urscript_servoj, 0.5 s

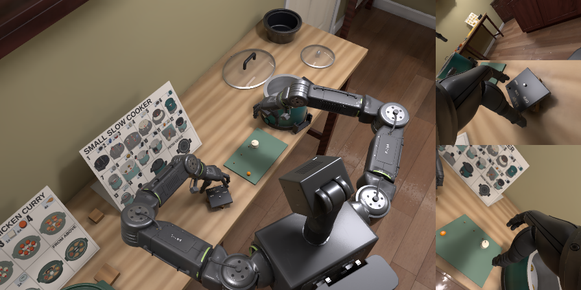R joints 100 56 -93 103 85 -58 20, 562 -200 200, 0 0 -100, 87 50 0, 70, tips 13 -2 104, 20 81 105, 6 81 106, -9 34 55, -19 34 49. L joints 90 37 -107 95 121 -49 -59, 479 60 54, 0 0 -100, 17 99 0, 81, tips 12 11 103, 20 -86 105, 6 -89 105, -8 -33 55, -18 -32 49. Torso joints 734. Base. Camera -250 439 1399, 53 -29 -80, -48 -88 0
servoj([1.7491, 0.9850, -1.6301, 1.7990, 1.4824, -1.0209, 0.3419]) # right
rq_move(32) # right
set_thumb([0.013, -0.002, 0.104]) # right
set_index([0.020, 0.081, 0.105]) # right
set_middle([0.006, 0.081, 0.106]) # right
set_ring([-0.009, 0.034, 0.055]) # right
set_little([-0.019, 0.034, 0.049]) # right
servoj([1.5746, 0.6496, -1.8651, 1.6540, 2.1142, -0.8517, -1.0222]) # left
rq_move(0) # left
set_thumb([0.012, 0.011, 0.103]) # left
set_index([0.020, -0.086, 0.105]) # left
set_middle([0.006, -0.089, 0.105]) # left
set_ring([-0.008, -0.033, 0.055]) # left
set_little([-0.018, -0.032, 0.049]) # left
set_torso([0.734])
set_base([0.000, 0.000, 0.0000])

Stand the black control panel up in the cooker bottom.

servoj([1.7459, 0.9857, -1.6318, 1.8004, 1.4790, -1.0169, 0.3431]) # right
set_thumb([0.012, -0.003, 0.104]) # right
set_middle([0.005, 0.081, 0.106]) # right
set_ring([-0.009, 0.034, 0.056]) # right
set_little([-0.018, 0.034, 0.049]) # right
servoj([1.5300, 0.6204, -1.8892, 1.6339, 2.0977, -0.8053, -1.0430]) # left
set_index([0.020, -0.089, 0.104]) # left
set_little([-0.018, -0.033, 0.049]) # left
set_torso([0.736])
set_base([0.000, 0.000, -0.0001])
